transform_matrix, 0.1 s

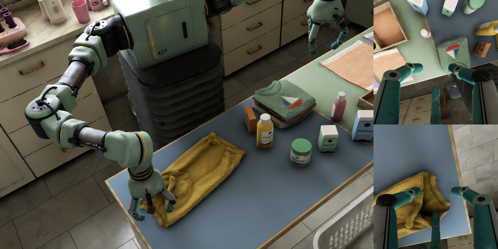R 556 -290 859, 0 0 -100, -65 -76 0, 71, tips 0 -44 147, 38 22 147, -38 22 147. L 439 342 1069, 0 0 -100, 34 -94 0, 60, tips 0 38 147, 33 -19 147, -33 -19 147. Base. Camera 1143 -354 1704, -68 23 -70, 43 89 -12
right matrix: 0.756 -0.654 -0.002 0.556 -0.654 -0.756 0.004 -0.290 -0.004 -0.002 -1.000 0.859; gripper: 0.071; thumb: 0.000 -0.044 0.147; index: 0.038 0.022 0.147; middle: -0.038 0.022 0.147
left matrix: 0.940 0.342 0.000 0.439 0.342 -0.940 -0.002 0.342 0.000 0.002 -1.000 1.069; gripper: 0.060; thumb: 0.000 0.038 0.147; index: 0.033 -0.019 0.147; middle: -0.033 -0.019 0.147
base: 0.000 0.000 0.000

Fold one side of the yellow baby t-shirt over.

right matrix: 0.756 -0.654 -0.001 0.555 -0.654 -0.756 0.005 -0.290 -0.004 -0.003 -1.000 0.849; gripper: 0.072
